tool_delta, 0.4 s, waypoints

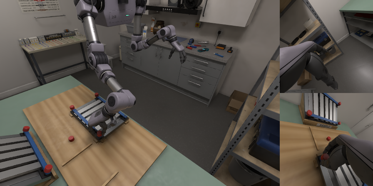R -193 566 423, 0 100 0, -100 0 -1, 18, tips 15 30 124, 22 63 126, 5 63 125, -12 43 55, -28 40 51. L 295 421 1024, 0 100 0, -75 0 66, 96, tips 15 12 123, 26 -105 124, 5 -106 125, -16 -106 122, -40 -102 103. Base. Camera 634, 1 60 80, 100 -2 0

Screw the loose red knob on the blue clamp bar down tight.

R499499500500500467503t500499500i500502499m500502499r500500500l500500500 L500500500t500500500
